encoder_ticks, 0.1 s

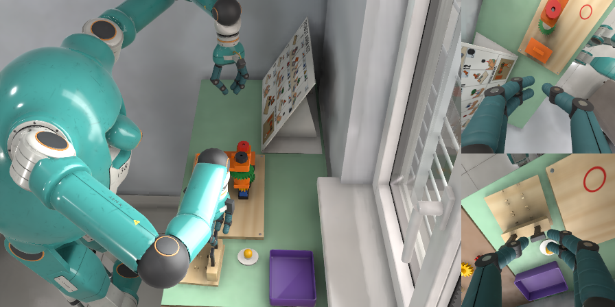R joints 80 56 -70 122 75 -86 14, 385 -126 93, 0 1 -100, 35 94 1, 29, tips 0 -24 145, 12 22 147, -12 22 146. L joints 86 86 -53 124 -78 94 -92, 397 270 262, 1 0 -100, -88 -47 -1, 11, tips 0 15 145, 12 -14 147, -12 -14 147. Torso joints 438. Base. Camera 494 -1020 1114, -6 76 -65, 100 6 -3
2957,2683,1257,3436,2897,1071,2205,29,0,-24,145,12,22,147,-12,22,146,3029,3027,1450,3463,1155,3118,1005,11,0,15,145,12,-14,147,-12,-14,147,438,0,0,2048

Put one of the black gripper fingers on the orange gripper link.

2957,2683,1257,3436,2897,1071,2205,21,0,-20,145,12,17,147,-12,17,146,3029,3027,1450,3463,1155,3118,1005,12,0,16,146,12,-13,147,-12,-14,147,438,0,0,2048
